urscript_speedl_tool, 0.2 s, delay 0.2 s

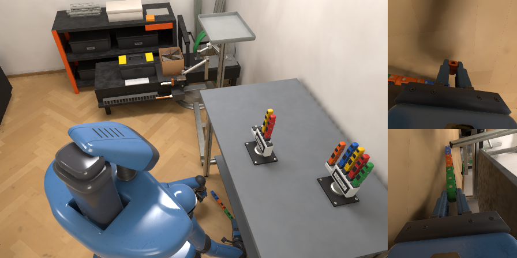R 272 1700 806, -4 19 98, -2 -98 19, 22. L 54 1704 979, 2 100 1, -65 0 76, 19. Base. Camera 1770, 1 72 70, 100 -1 0

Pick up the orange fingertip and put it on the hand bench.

speedl(in_tool([0.000, 0.000, 0.000, 0.00, 0.00, 0.00]), a=5) # right
rq_move(255) # right
speedl(in_tool([0.000, 0.000, 0.000, 0.00, 0.00, 0.00]), a=5) # left
rq_move(255) # left
set_base([-0.148, 0.148, 0.00])
